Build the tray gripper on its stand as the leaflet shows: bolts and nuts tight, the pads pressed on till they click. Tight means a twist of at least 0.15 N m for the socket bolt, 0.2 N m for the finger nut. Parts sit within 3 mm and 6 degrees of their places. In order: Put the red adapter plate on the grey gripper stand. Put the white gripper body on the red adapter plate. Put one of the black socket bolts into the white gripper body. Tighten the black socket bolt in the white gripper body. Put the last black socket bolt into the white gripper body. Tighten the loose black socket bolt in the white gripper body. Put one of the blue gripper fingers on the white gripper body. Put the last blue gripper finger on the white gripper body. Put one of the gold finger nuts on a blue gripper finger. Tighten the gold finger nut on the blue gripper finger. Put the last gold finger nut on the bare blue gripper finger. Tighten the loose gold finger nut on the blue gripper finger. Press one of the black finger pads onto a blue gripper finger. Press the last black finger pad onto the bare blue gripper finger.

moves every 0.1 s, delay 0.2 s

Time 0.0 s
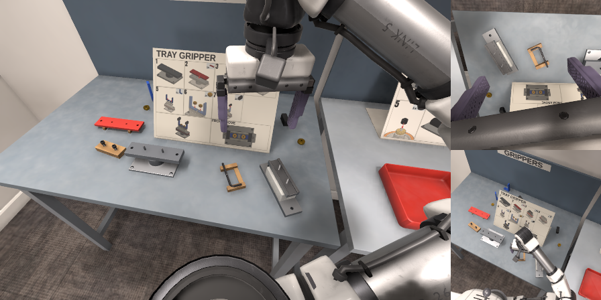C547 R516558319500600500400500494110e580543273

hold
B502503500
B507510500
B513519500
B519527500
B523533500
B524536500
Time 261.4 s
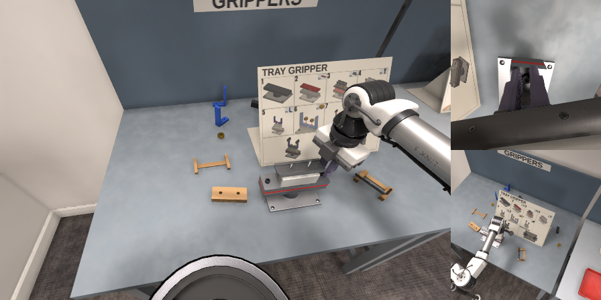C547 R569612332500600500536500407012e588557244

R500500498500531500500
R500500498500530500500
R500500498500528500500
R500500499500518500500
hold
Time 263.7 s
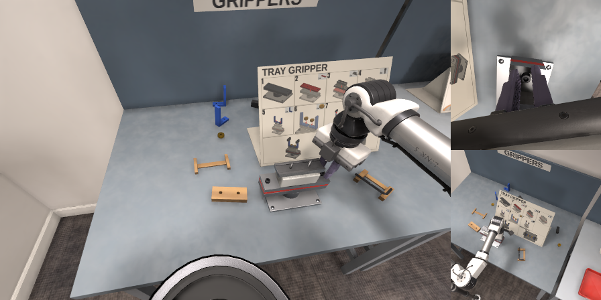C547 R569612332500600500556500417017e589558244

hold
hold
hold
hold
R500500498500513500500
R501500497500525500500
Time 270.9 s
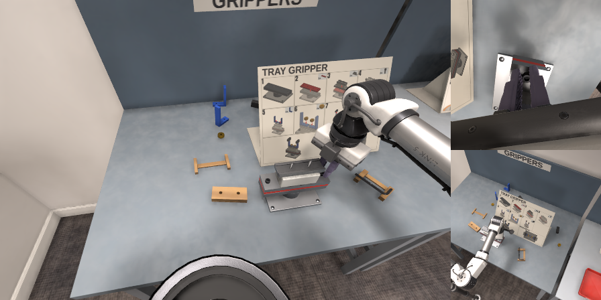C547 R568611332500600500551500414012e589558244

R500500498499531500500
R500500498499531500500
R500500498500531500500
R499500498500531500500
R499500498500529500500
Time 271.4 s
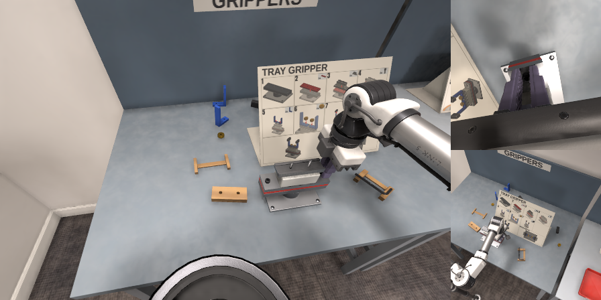C547 R569611332500600500497500400012e588554243

R499500499499518500500
hold
hold
R500500500500500500514
R500500500500500500505
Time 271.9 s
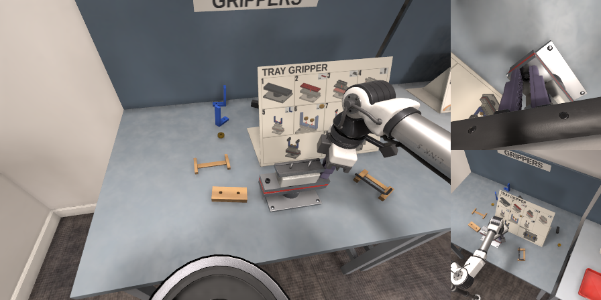C547 R568611331500600500470500405012e587551243

hold
hold
hold
hold
R500500500500497500500
R501500500500483500500
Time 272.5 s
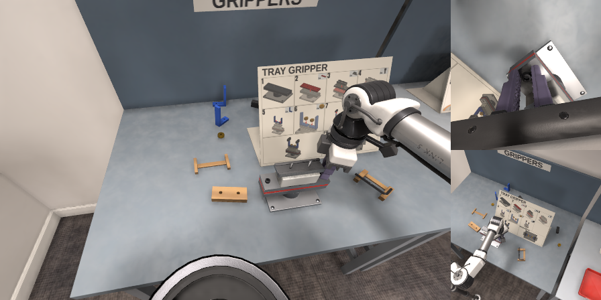C547 R568611331500600500471500404017e587551243

R501500501500468500500
R501500502500461500500
R500500503500460500500e504515503
R499500502500459500500
R499500502500462500483
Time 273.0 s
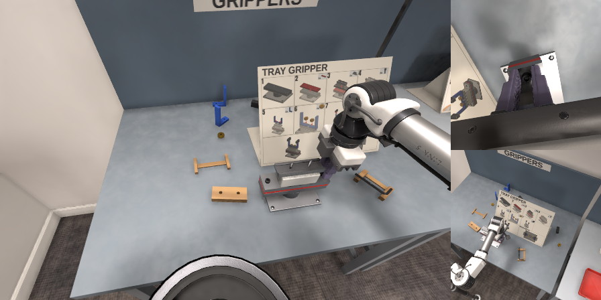C547 R569611332500600500523500403017e588556244

R500500501500476500500
R500500501500491500500
hold
R500500500500500500500
hold
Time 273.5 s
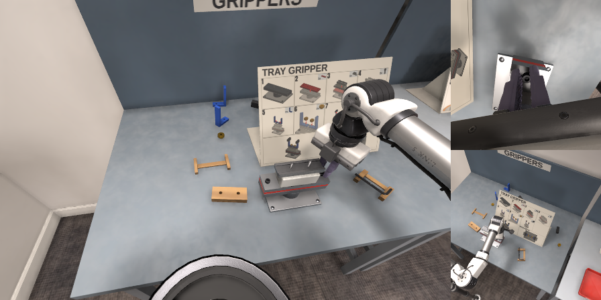C547 R568612333500600500557500418012e589559245

R500500500
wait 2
R500500499500513500500
R500500499500525500500
R500500498500530500500
R500500498500530500500
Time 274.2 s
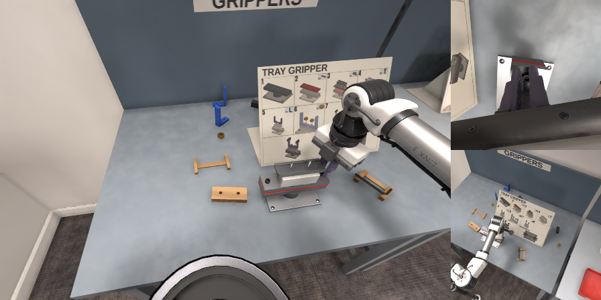C547 R569612332500600500537500407011e589558244

R500500500500497500500
R500500501500485500500
hold
hold
hold
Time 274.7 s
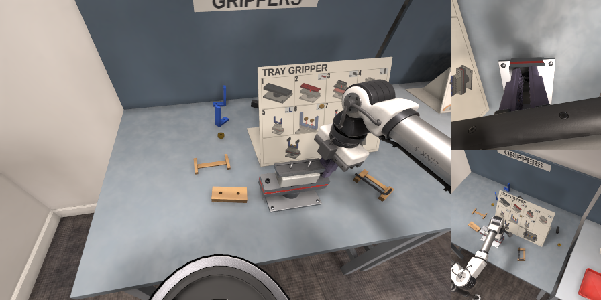C547 R569612332500600500533500406010e588557244

R500500500500500500515
R500500500500500500507
hold
hold
hold
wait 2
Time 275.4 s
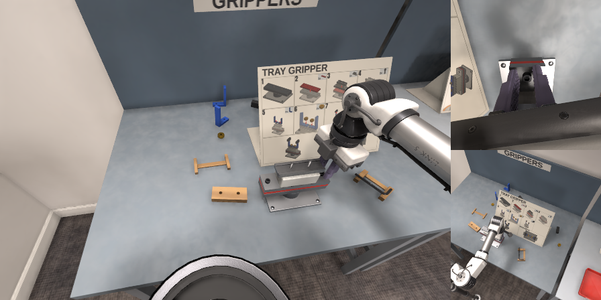C547 R569612332500600500533500406017e588557244

R499501500500498500500
R499501500500495500500
R499501500500494500500
R499501499500494500500
R499502499
R499501500
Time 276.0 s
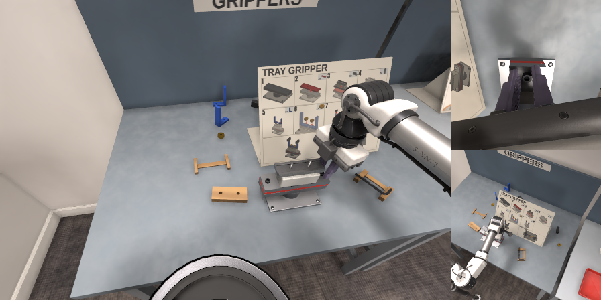C547 R568612332500600500541500409017e588557244

hold
hold
R500500500500500500483
hold
hold
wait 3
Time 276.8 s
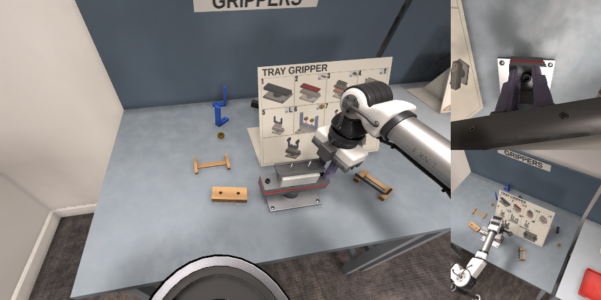C547 R568612332500600500541500409012e588557244

hold
hold
R500500500500505500500
R500500500500509500500
R500500500500507500500
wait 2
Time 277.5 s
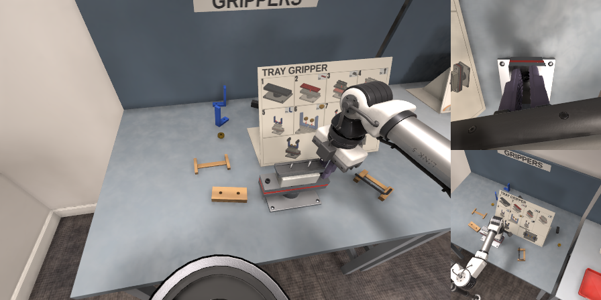C547 R568612332500600500534500406011e588557244

R500500500500506500500
R500500500500510500500
R500500500500508500500
hold
hold
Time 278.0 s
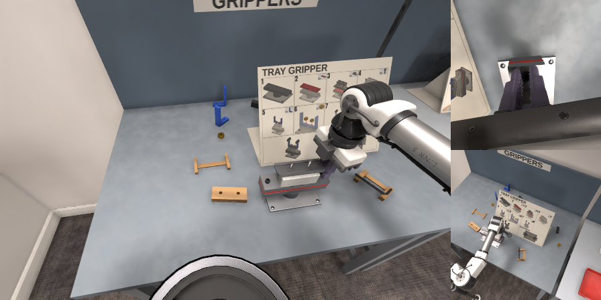C547 R568612332500600500526500403011e588556244

R500500500500506500500
R500500500500510500500
R500500500500508500500
hold
hold
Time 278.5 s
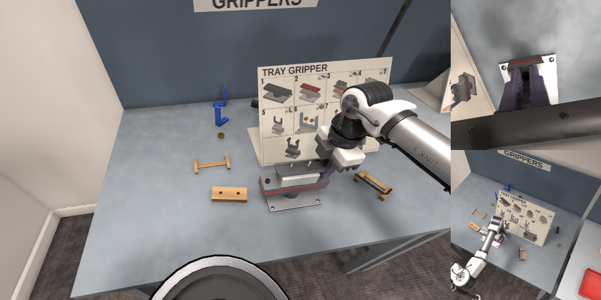C547 R568612332500600500516500401012e588555244

R500500500500505500500
R500500500500510500500
R500499500500508500500
hold
hold
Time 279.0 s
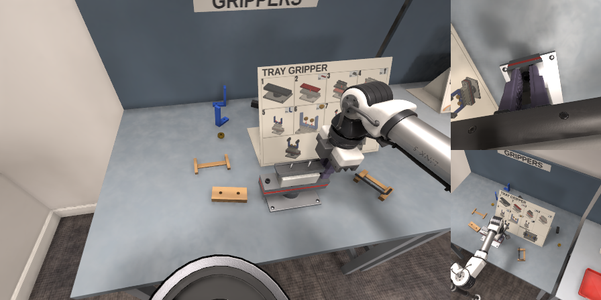C547 R568612332500600500507500400012e588555244

R500499500501506500500
R500499500501510500500
R500499500500508500500
hold
hold
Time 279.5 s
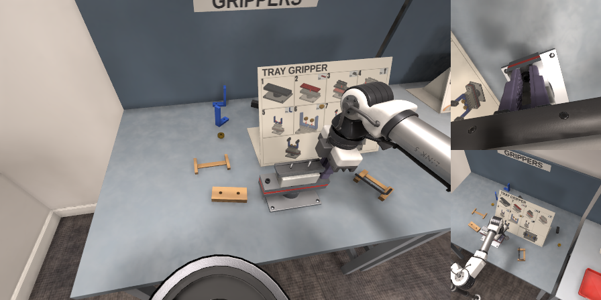C547 R568612332500600500498500400012e588554243

R500499500500506500500
R500499500500510500500
R500499500500508500500
hold
hold
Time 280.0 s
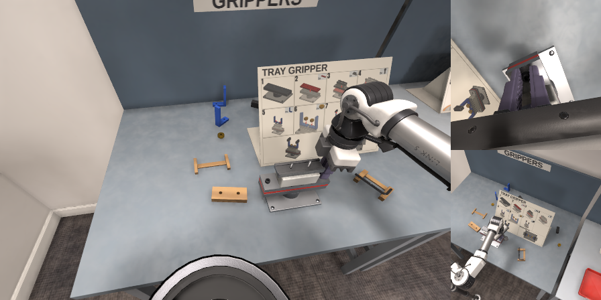C547 R568612332501600500489500401012e587553243

R500499500500501500514
R500499500500501500505
hold
hold
hold
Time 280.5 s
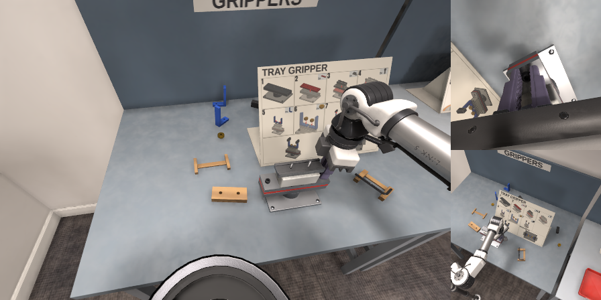C547 R568612332501600500487500401026e587553243

hold
R500501500500498500500
R500501500500492500500
R500500500500486500500e502508500
R500499500500482500500
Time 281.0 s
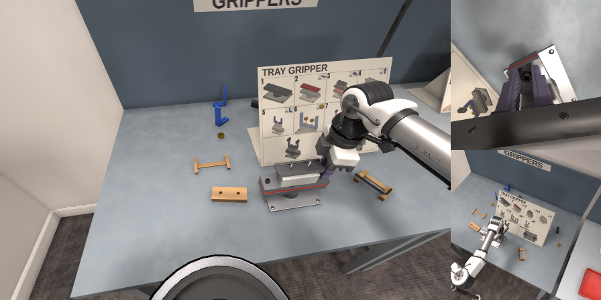C547 R568612332501600500490500401017e588553243

R500499501500481500500
R500499501500481500500
R500500500500482500500
R500500500500482500500
R500500500500483500500
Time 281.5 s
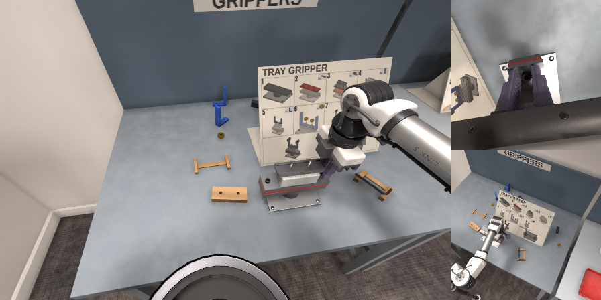C547 R568612332500600500526500403017e588556244

R500500500500489500500
hold
R499500500
hold
hold
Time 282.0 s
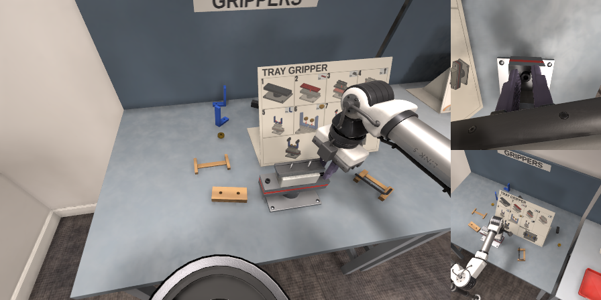C547 R568612332500600500541500409017e588557244

hold
R501500500500500500483
hold
R500500500
hold
hold
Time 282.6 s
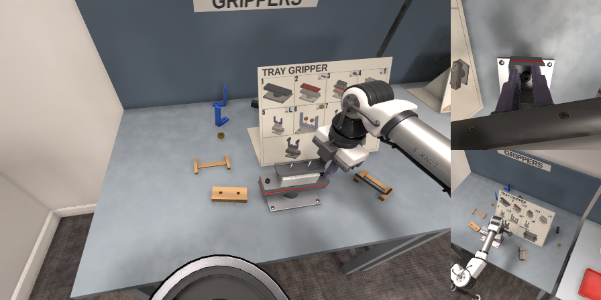C547 R568612332500600500541500409017e588557244

hold
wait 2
R500500499500505500500
R500500499500509500500
hold
hold
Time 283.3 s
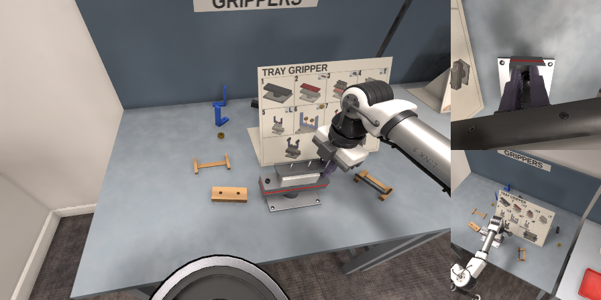C547 R568612332500600501537500407012e588557244

R501500500500501500500
hold
R501500500500502500500
R500500499500505500500
R500500499500509500500
R500500499499507500500
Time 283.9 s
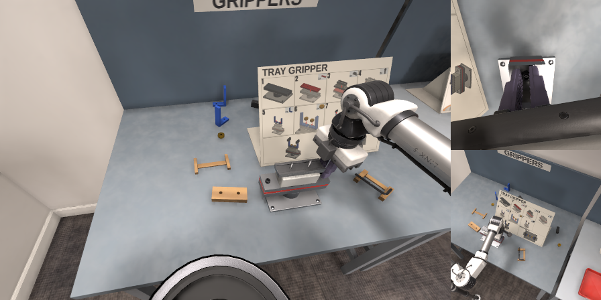C547 R568612332500600501532500405011e588557244

hold
hold
R501500500500505500500
R501500500500509500500
R501500500500508500500
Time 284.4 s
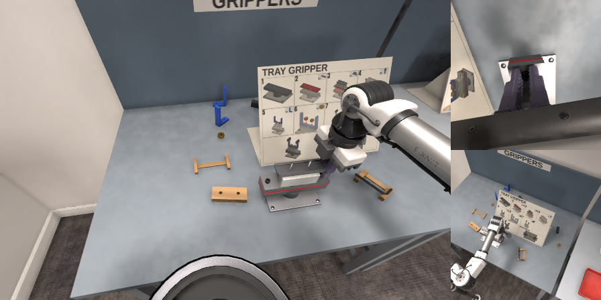C547 R568612332500600500525500403011e588556244

hold
hold
R500500500500505500500
R500500500500509500500
R500500500500507500500
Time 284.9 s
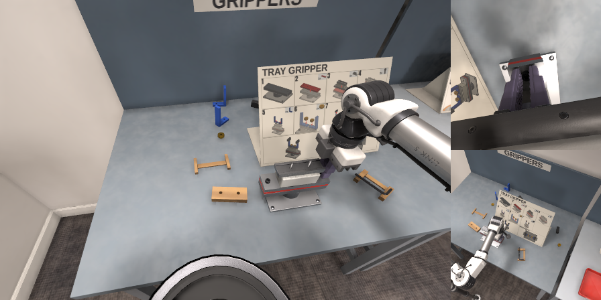C547 R568612332500600500516500401011e588555244

hold
hold
R500500500500506500500
R500500500500510500500
hold
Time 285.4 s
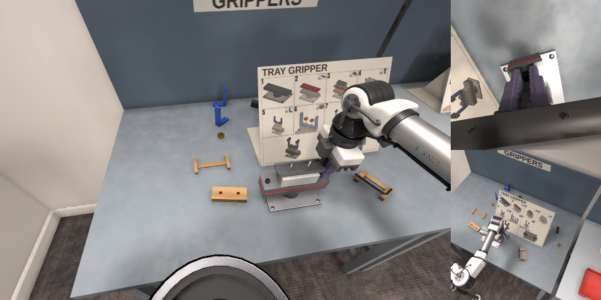C547 R568612332500600500507500400011e588555244

R500500500500503500500
hold
hold
R500500500500505500500
R500500500500509500500
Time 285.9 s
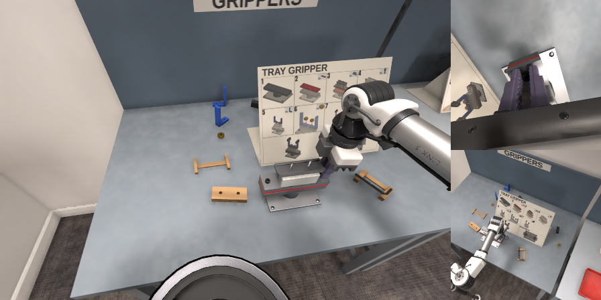C547 R568612332500600500499500400012e588554243

R500500500500508500500
hold
hold
R500500500500500500514
R500500500500500500510
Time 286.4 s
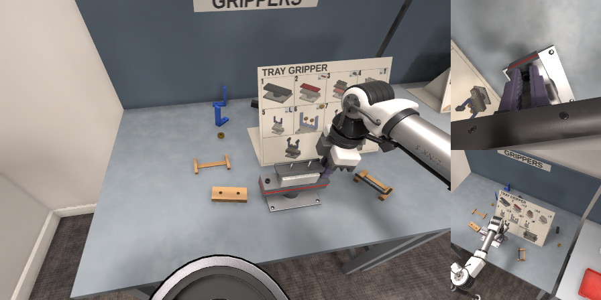C547 R568612332500600500490500400012e588553243

hold
hold
hold
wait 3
R500498500
R500496501
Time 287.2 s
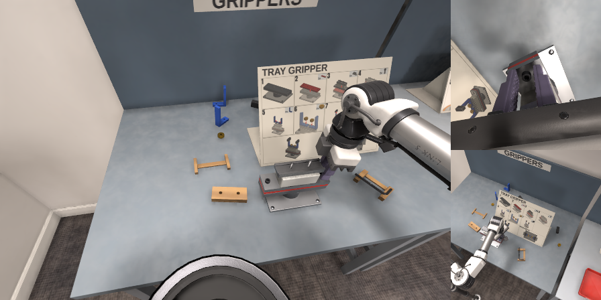C547 R568612332500600500490500400022e588553243

R501491501
R502486500
R502478500500498500500
R502472500500496500505e498492500
R501467501500494500500
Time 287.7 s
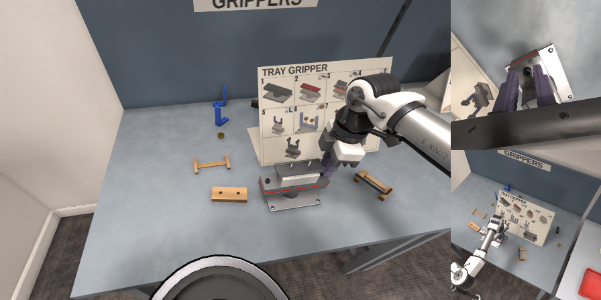C547 R569604332500600500492500400022e587550243

R498465501500492500508
R492468501500492499500
R485475500500492500508
R475485500500493500500
R467492500500494500504
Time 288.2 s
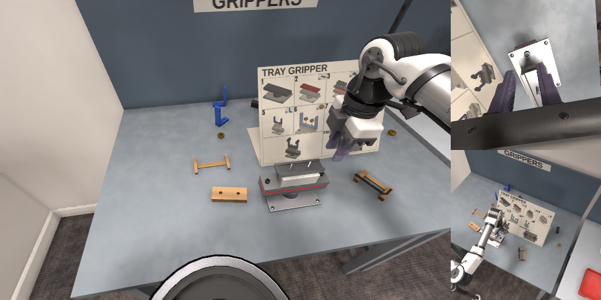C547 R566589332500600500505500400034e585545245

R460496499500494500500
R458498499500494500503
R458500498499494500500
R458500498499494500504
R457500498500494501500e497497519
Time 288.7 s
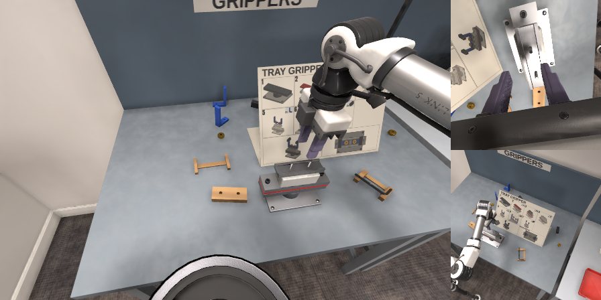C547 R543587332501600500517500401045e583540251

R458500499500494501500e499503523
R458500499500494501500e497502526
R458499499500494500500e495498527
R459498500500494500500e495505533
R461498503500494500500e494507536
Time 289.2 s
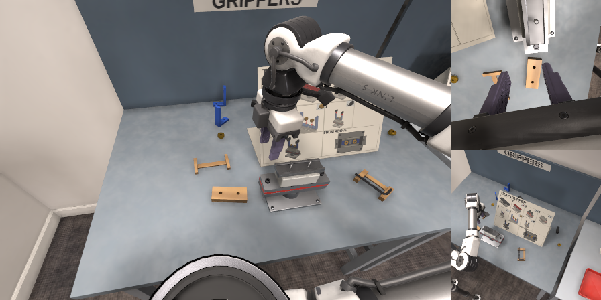C547 R521586331501600500528500404045e581539263

R467500511500494501500e490503536
R472501520500493501500
R477502528500492500500
R480502533500492500500
R482502536500492500500
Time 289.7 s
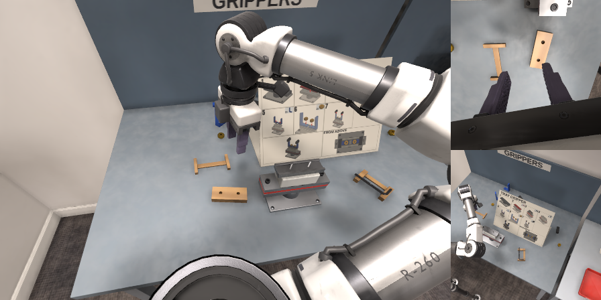C547 R506587339501600500539500408045e575539282

R484502538500492500500
R484502539501492500500
R484501539501492500500
R485502539501492500500
R487504539501492500500
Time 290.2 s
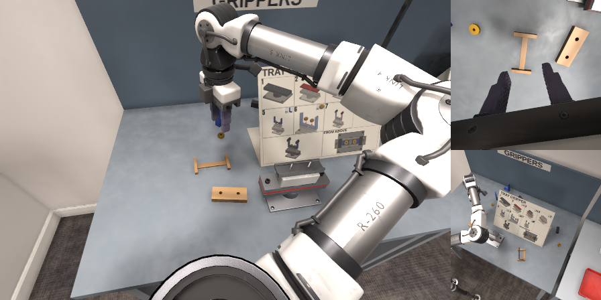C547 R496587361501600500553499415045e564540300

R490506539501493500500e479512527
R494508539500494500500e481513524
R499511538500495501500
R503514538501495500500
R505515538501495500500
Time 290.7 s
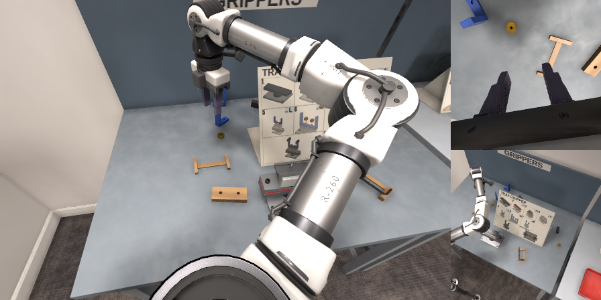C547 R492592381500600499563499422045e553545314

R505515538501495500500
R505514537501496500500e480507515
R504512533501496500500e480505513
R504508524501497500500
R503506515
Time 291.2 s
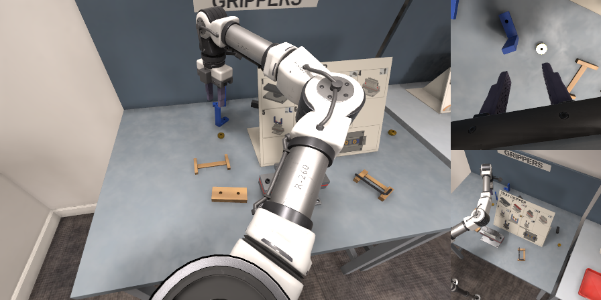C547 R494598399500600500569500427045e542550323

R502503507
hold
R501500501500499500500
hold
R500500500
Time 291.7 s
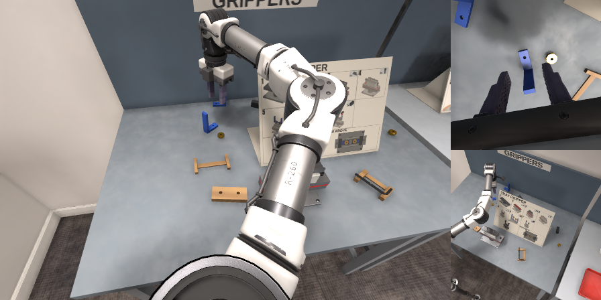C547 R495600403500600500570500429045e540551325

hold
R499500499500500500497
R497501497
R494502495
R489502491
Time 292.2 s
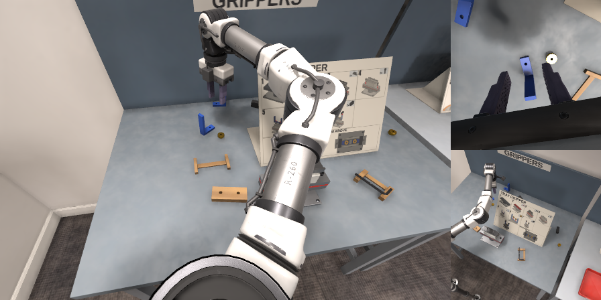C547 R494600402500600500570500429042e540551325

R484503488
R482505485
R482506484
R485507487
R489509491
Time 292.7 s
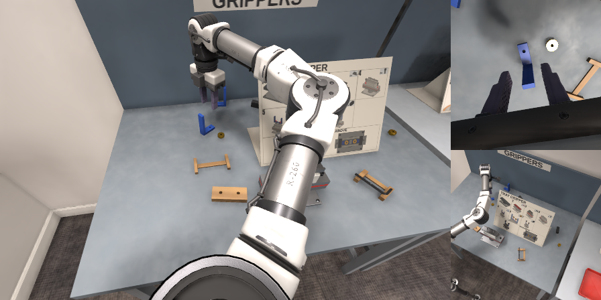C547 R486602395500600500570500429042e541551324

R493513495
R497515498
R499517499
R500517500
R500516500
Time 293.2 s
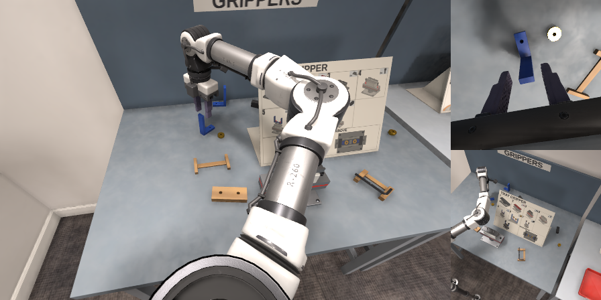C547 R483610393500600500570500429042e542554325

R500513500
R500509500
R499505500
hold
hold
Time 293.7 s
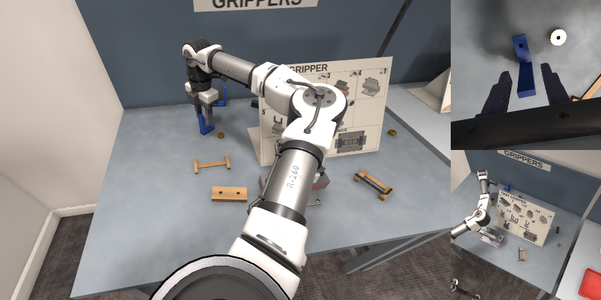C547 R483615393500600500570500429042e542556325

hold
R500500500500499500460
R500500500500499500460
R500500500500500500460
hold
R500500500500500500471
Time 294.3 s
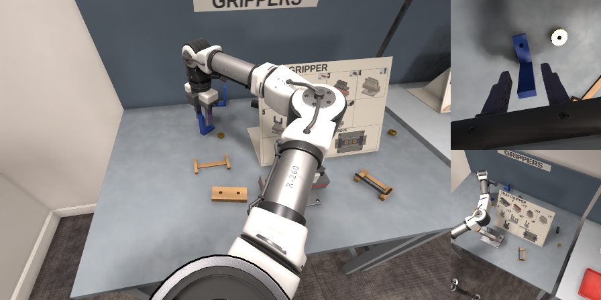C547 R483615393500600500571500429023e542556325

hold
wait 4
R500497500
R500494500
R500488501
R500483500
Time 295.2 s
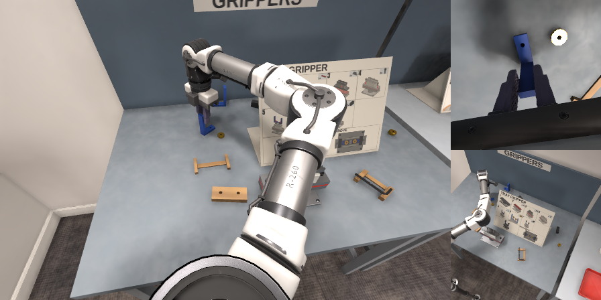C547 R483614393500600500571500429021e542556325

R500479498500501500500
R501477494500502500500
R504477486500504500500
R506477479500505500500
R508479473500506500500
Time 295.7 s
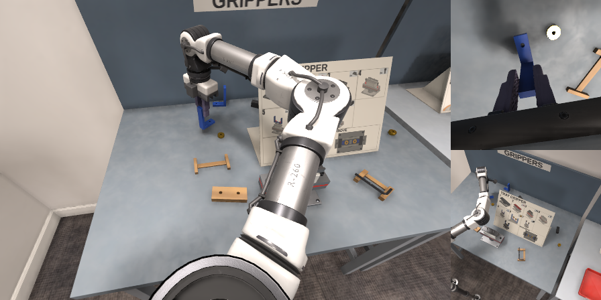C547 R483604391500600500569500428021e543550323

R509479469500508500500
R510479467499509500500
R511479466499508501500
R510480466499508501500e520489478
R511482467499509500500e519491478
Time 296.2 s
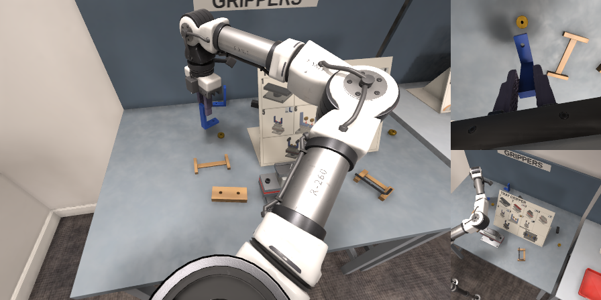C547 R488593376500600501559500419021e554542312

R514485468499509500500e521502481
R517487469500509500500e523506480
R521489469500509500500e522502476
R522490469499509500500
R522491469499510500500
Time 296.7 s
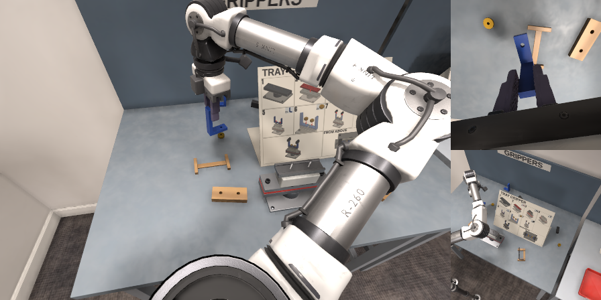C547 R495585359500600501545501411021e565541300

R522492469499510500500
R523492469499509500500
R524492470499509500500
R523492470499509500500
R523493471500509500500
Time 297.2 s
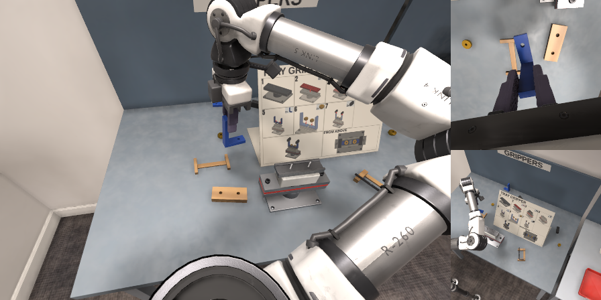C547 R507580342500600500529500404021e575538282

R524494475500508500500
R524496480499506500500e512508472
R523500486e510509477
R521503491e506502477
R519503494e504500479
